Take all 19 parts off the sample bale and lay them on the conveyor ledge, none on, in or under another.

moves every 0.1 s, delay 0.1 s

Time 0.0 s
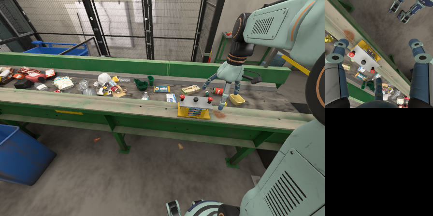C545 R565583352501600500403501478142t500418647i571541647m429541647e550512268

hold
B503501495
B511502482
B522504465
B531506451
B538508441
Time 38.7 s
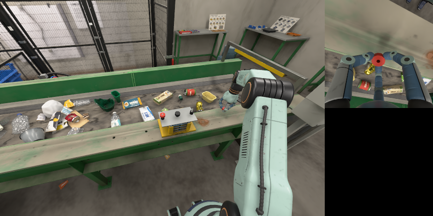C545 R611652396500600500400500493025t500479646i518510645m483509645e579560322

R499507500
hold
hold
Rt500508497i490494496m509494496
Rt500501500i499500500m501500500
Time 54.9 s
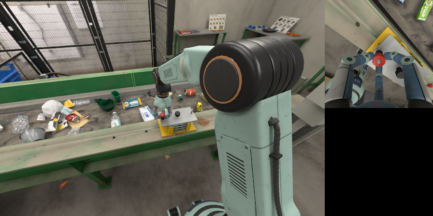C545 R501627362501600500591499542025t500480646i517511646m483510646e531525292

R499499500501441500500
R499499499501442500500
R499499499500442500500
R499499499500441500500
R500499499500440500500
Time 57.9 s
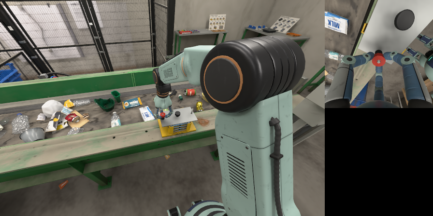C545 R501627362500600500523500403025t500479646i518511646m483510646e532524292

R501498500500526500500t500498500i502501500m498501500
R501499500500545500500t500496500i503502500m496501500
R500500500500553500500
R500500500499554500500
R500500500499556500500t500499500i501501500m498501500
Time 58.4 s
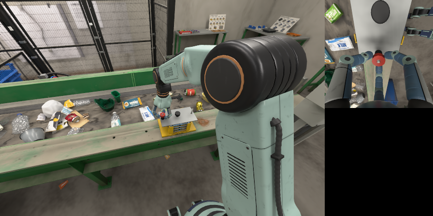C545 R501627362500600500466500406032t500475646i521512646m480512646e532524292

R500500500500556500500t500499500i501501500m498501500
R500500500500554500500i502501500m498501500
R500500500499556500500
R500500500499556500500t500499500
R500500500499556500500
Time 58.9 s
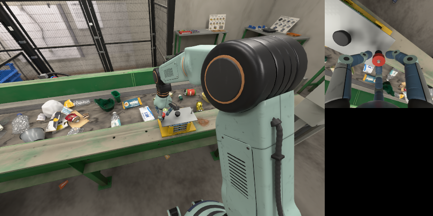C545 R501627362500600500401500483037t500474646i523513646m477513646e532524292

R500500500500555500500
R500500500500554500500
R500500500499556500500
R500500500499555500500
R500500500500555500500
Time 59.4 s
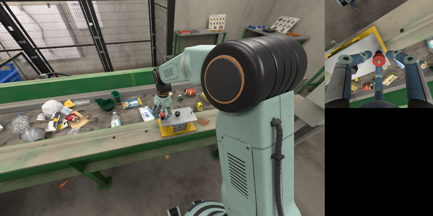C545 R501627362500600500437500577038t500473646i523514646m477513646e532524292

R500500500500555500500
R500500500499555500500
R500500500499556500500
R500500500500556500500
R500500500500555500500
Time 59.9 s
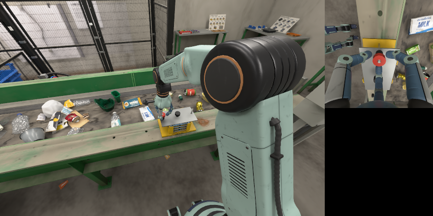C545 R501627362500600500536500593038t500473646i523514646m477513646e532524292

R500500500500556500500
R500500500499557500500
R500500500499556500500
R500500500500556500500
R500500500500556499500
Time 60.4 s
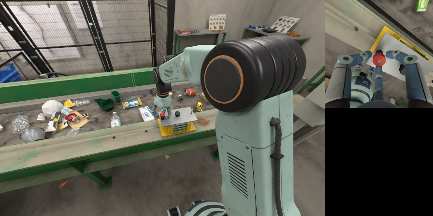C545 R501627362500600500597500526038t500473646i523514646m477513646e532524292

R500500500500556499500
R500500500500554500500
R500500500500551500500
R500500500500532500500
R500500500500511500500
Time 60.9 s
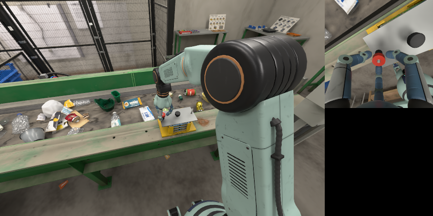C545 R501627362500600500564500423038t500473646i523514646m477513646e532524292

R500500500
hold
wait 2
R500501500
hold
hold
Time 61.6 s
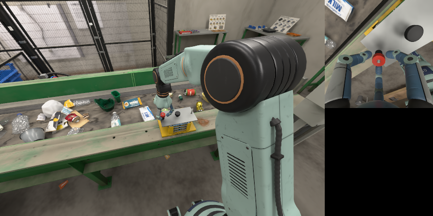C545 R501627362500600500556500417038t500473646i523514646m477513646e532524292

hold
R500500500500499500500t500504500i497498500m504498500
R500500500500497500500
R500500500500494500500t500504500i497498500
R500500500500488500500t500504500i497498500m503498500
R500500500500471500500t500503499i497498499m504498499
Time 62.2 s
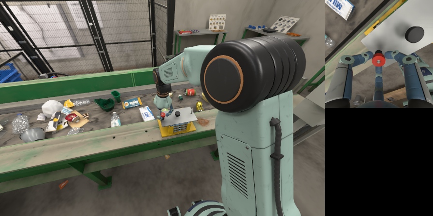C545 R501627362500600500559500419032t500476646i521512646m480512646e532524292

R500500500500454500500t500507497i491495496m510494495
R500500500500447500500t500509496i489493494m514494493
R500500500500445500500t500509496i488492494m515494493
R500499500500444500500t500511495i486491493m517493492
R500499500500445501500t500512494i484490491m519492490
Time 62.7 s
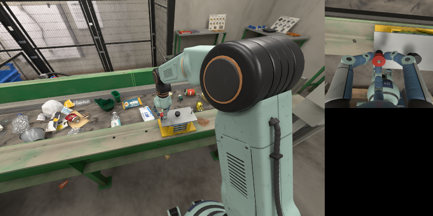C545 R501627362500600500599500489026t500479646i518511645m482509646e531524292

R500499500500446501500t500514494i482489490m520491489
R500499500501446500500t500513494
R500499500501445500500
R500499500500445500500
R500499500500446500500
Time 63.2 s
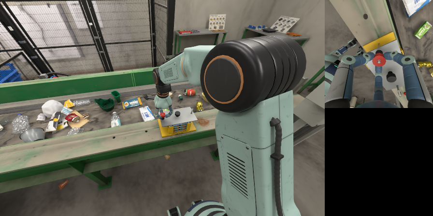C545 R501627362500600501560499580025t500480645i518511645m482510645e532524292

R499499500500445500500
R499499500500445500500
R499499500500446500500
R499499499500445500500m521492489
R500499499500445500500
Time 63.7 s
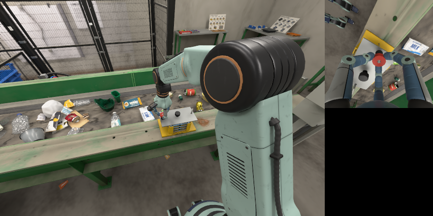C545 R501627362500600500462500592025t500480645i518511645m482509646e531524292

R500499499500445501500
R500499499500445500500
R500499499500446500500
R500499499500445500500
R500499499500446500500
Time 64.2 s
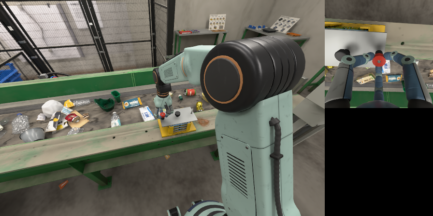C545 R501627362500600500401500514025t500480645i518511645m482510646e532524292

R500499499501445500500
R500499499501446500500
R500499499500446500500
R501499499500446500500
R501499499500445500500
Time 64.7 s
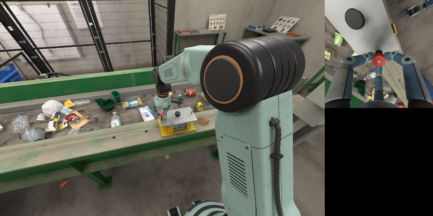C545 R501627362500600500438500422025t500480645i518511645m482510646e532524292

R501499499500444500500
R501499499501449500500
R501499499501468500500
R501499500500489500500
Rm521493489
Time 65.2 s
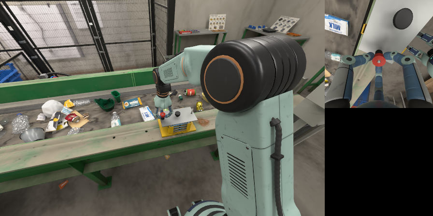C545 R501627362500600500519500402025t500480645i518511645m482510646e532524291

hold
R501499500500501500500t500510496i486491493m516494492
R501499500500503500500t500503499i495497498m506498498
R501499500500508500500t500499500i501501500m499500500
R501500500500526500500t500497500i502502500m497501500
